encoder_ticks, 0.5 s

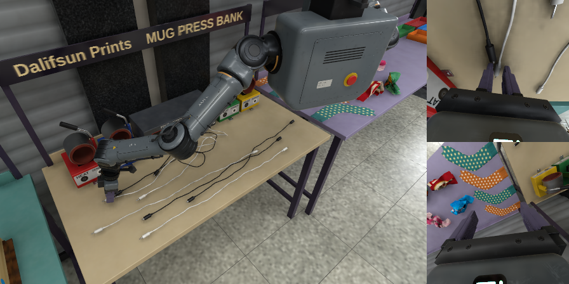R joints 134 -11 122 75 84 47 -144, 541 -374 1342, 0 0 -100, 0 100 0, 94. L joints -39 46 44 61 -54 -32 114, 85 793 821, -2 26 -97, -100 -8 0, 23. Torso joints 536. Base. Camera -694 587 1730, 71 -22 -66, -30 -95 0
3574,1920,3431,2900,3003,2579,413,94,1599,2575,2543,2744,1437,1680,3345,23,536,0,0,2048

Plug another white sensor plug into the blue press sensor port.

3574,1920,3431,2899,3004,2579,413,94,1611,2580,2534,2727,1437,1684,3339,0,536,0,0,2048
